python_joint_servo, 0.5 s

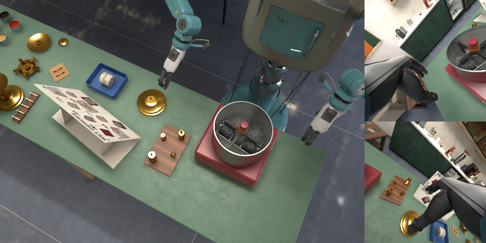R joints 80 75 -93 127 41 -68 76, 431 -334 322, 0 -1 -100, 97 -23 0, 96, tips 16 -12 123, 21 106 124, 4 107 125. L joints 40 44 -34 130 39 -97 43, 436 210 372, 0 1 -100, -99 14 0, 60, tips 15 -9 124, 21 -85 126, 4 -84 126. Torso joints 437. Base. Camera 987 14 1360, -35 -20 -92, -47 88 -2
right.servo_j([1.388, 1.309, -1.615, 2.212, 0.724, -1.184, 1.333])
right.gripper.move(0.096)
right.move_thumb(0.016, -0.012, 0.123)
right.move_index(0.021, 0.106, 0.124)
right.move_middle(0.004, 0.107, 0.125)
left.servo_j([0.702, 0.766, -0.586, 2.262, 0.687, -1.685, 0.758])
left.gripper.move(0.060)
left.move_thumb(0.015, -0.009, 0.124)
left.move_index(0.021, -0.085, 0.126)
left.move_middle(0.004, -0.084, 0.126)
torso.move(0.437)
base.move(0.000, 0.000, 0.000)

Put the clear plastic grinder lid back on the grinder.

finish()
